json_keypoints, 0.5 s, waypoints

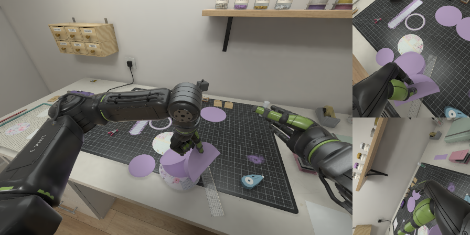R 468 -103 301, 61 79 0, 73 -56 -38, 96, tips 15 -12 123, 21 106 124, 4 106 125, -13 107 122, -28 104 102. L 424 52 144, 10 -58 -81, -30 -79 53, 0, tips 15 -40 125, 16 -53 126, 7 -45 63, -10 -43 56, -22 -41 51. Camera 105 25 513, 76 24 -61, 30 -95 0
{"right": {"points": [394.3, -198.4, 300.8, 425.1, -70.7, 323.6, 510.0, -136.0, 279.0], "thumb": [15.0, -12.0, 123.1], "index": [21.1, 105.6, 124.2], "middle": [4.0, 106.3, 125.3], "ring": [-12.5, 106.7, 121.6], "little": [-28.1, 104.4, 102.2]}, "left": {"points": [411.4, 121.5, 241.4, 420.9, 44.1, 149.6, 427.0, 60.0, 139.0], "thumb": [14.9, -39.5, 125.2], "index": [16.3, -52.8, 126.0], "middle": [6.5, -44.9, 62.7], "ring": [-10.1, -43.3, 55.8], "little": [-21.9, -41.4, 50.7]}}

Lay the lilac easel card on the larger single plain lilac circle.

{"right": {"points": [394.3, -198.5, 300.9, 425.2, -70.9, 323.6, 510.0, -136.2, 279.1], "thumb": [14.9, -12.0, 123.1]}, "left": {"points": [413.9, 116.8, 192.7, 423.2, 39.4, 101.0, 429.3, 55.3, 90.4], "thumb": [16.9, -60.0, 117.2], "index": [20.3, -32.2, 117.3], "middle": [6.6, -44.7, 63.3], "ring": [-10.2, -43.6, 55.6], "little": [-21.3, -41.0, 51.1]}}
